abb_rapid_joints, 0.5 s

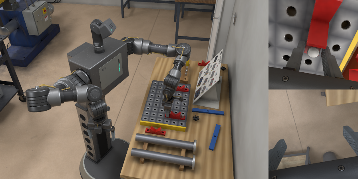R joints 148 56 -133 132 -76 27 -138, 376 -384 1172, 0 0 -100, 90 45 0, 110. L joints 91 26 -114 112 -68 -8 17, 452 185 915, 0 0 -100, 38 -92 0, 34. Torso joints 815. Base. Camera 1069 -999 2238, -47 61 -64, 81 58 -3
T_ROB_R: MoveAbsJ [147.7,55.7,-133.0,132.5,-76.3,26.9,-138.3], vmax, fine, tool0;
T_ROB_R: g_MoveTo 110.0;
T_ROB_L: MoveAbsJ [90.6,25.7,-113.8,111.7,-67.7,-8.1,16.8], vmax, fine, tool0;
T_ROB_L: g_MoveTo 33.8;
Set_torso [815.2];
Set_base [0.0,0.0,0.0];

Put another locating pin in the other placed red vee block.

T_ROB_R: MoveAbsJ [148.1,55.6,-132.9,132.4,-76.5,27.4,-138.4], vmax, fine, tool0;
T_ROB_L: MoveAbsJ [93.6,26.6,-113.3,114.4,-68.8,-5.9,18.5], vmax, fine, tool0;
T_ROB_L: g_MoveTo 36.9;
Set_torso [812.4];
Set_base [-0.1,0.0,0.0];
